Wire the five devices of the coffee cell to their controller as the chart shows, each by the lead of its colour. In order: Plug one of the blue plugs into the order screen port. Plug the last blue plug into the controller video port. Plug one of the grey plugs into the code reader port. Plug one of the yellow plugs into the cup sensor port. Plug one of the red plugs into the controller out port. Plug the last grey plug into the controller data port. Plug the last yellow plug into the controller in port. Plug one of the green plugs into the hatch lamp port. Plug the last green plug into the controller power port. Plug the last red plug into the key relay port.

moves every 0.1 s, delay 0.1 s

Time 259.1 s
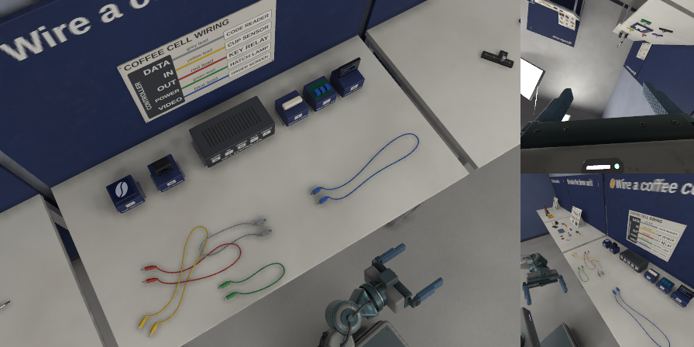C569 R599772291585507552450544575110e537782174

hold
B503500499
B511500497
B523500494
B536500491
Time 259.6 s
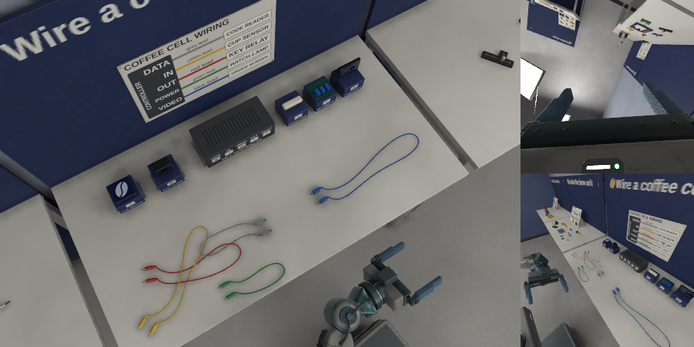C569 R597772295585507552451544575110e534782179

B546499488
B554499485
B561499484
B566499484
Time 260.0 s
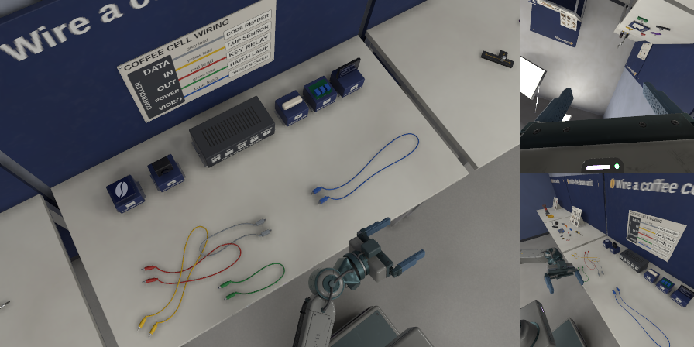C569 R587772317588507548454544577110e521782200

B568499483
B568499482
B567499484
B563499484
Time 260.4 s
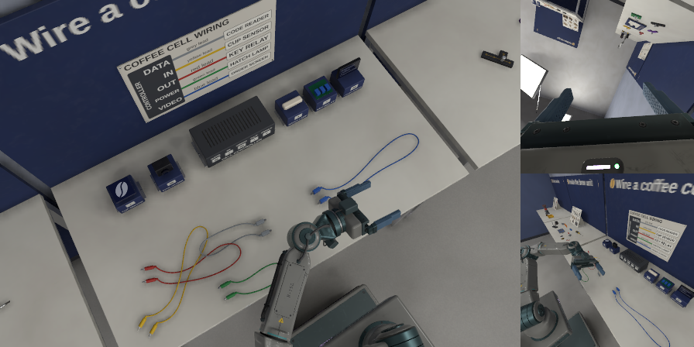C569 R576772341590507543458544580110e505782228

B556499486
B548499488
B538500491
B527500494
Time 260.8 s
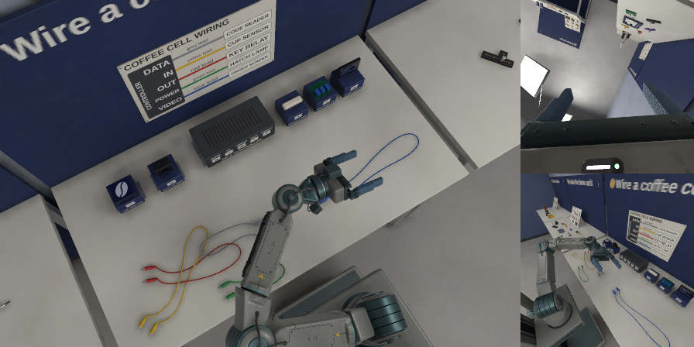C569 R571772357591507540461544581110e494782249

B515500496
hold
hold
hold
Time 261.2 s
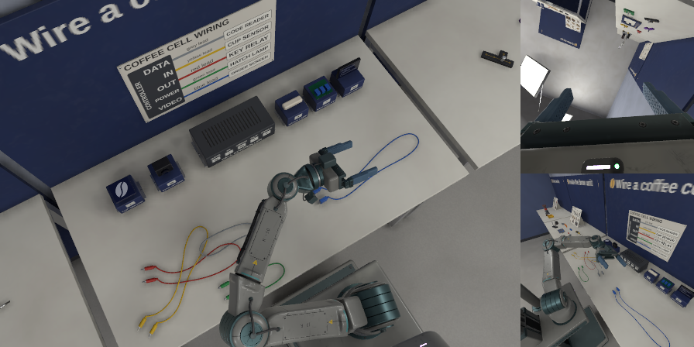C569 R570772360592507540461544581110e492782253

hold
hold
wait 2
R500499500500500501500
R500498499501499503500
